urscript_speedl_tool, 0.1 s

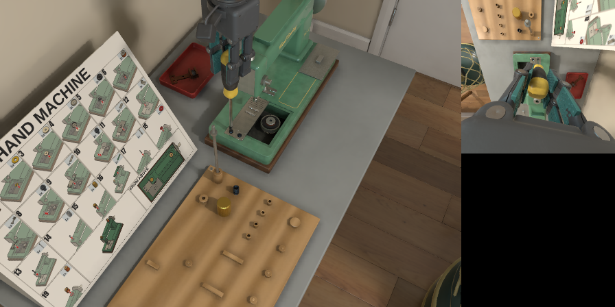R -5 599 606, 0 100 0, -69 0 72, 27. Base. Camera 840, -1 82 57, 100 1 0

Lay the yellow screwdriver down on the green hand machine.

speedl(in_tool([0.000, 0.001, -0.010, 0.00, 0.00, 0.00]), a=5)
rq_move(255)
set_base([0.000, 0.000, 0.00])
